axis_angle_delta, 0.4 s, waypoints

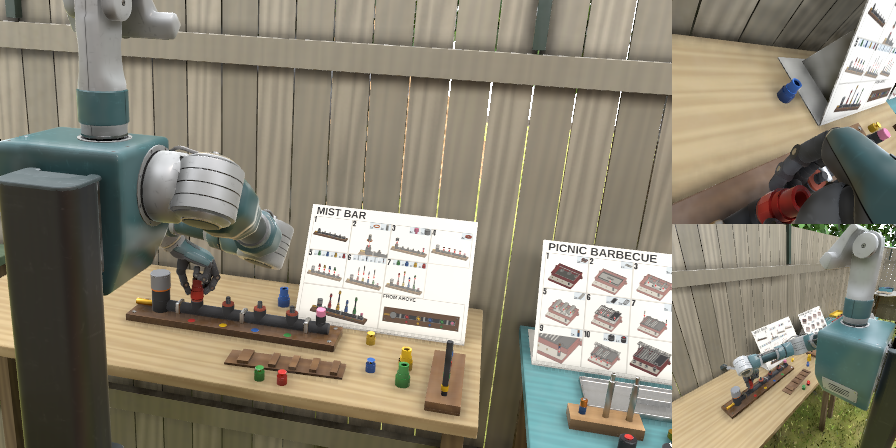R 528 67 86, 0 1 -100, 58 -81 -1, 22, tips 14 28 124, 24 63 125, 7 67 125, -11 43 56, -22 42 51. Base. Camera -869 -568 745, 93 20 -30, 22 -97 5

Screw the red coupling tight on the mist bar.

position: 0.0 -0.4 -0.1; rotation: -0.85 0.40 -0.35 0.6; gripper: 2.6; thumb: 0.0 -0.2 0.0; index: 0.0 0.3 0.0; middle: 0.0 0.1 0.0; ring: 0.0 0.0 0.0; little: 0.0 0.0 0.0
base: 0.0 0.0 0.0
